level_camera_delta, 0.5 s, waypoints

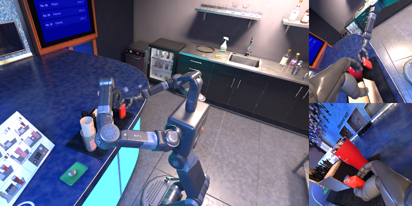R -179 866 1108, -31 20 -93, -93 12 34, 33, tips 14 22 124, 23 69 125, 7 70 125, -10 42 58, -22 41 53. L -201 704 932, -5 100 -4, -16 -4 -99, 52, tips 15 -14 125, 24 -80 125, 7 -80 125, -10 -40 66, -21 -39 60. Base. Camera 948, 4 59 81, 100 -7 0

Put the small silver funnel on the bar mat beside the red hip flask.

R518450546500500500514t501494500i500508500m499508500r500500506l501499505 L470457348506453510499t500500500i500500500m500500500r499500500l500500500
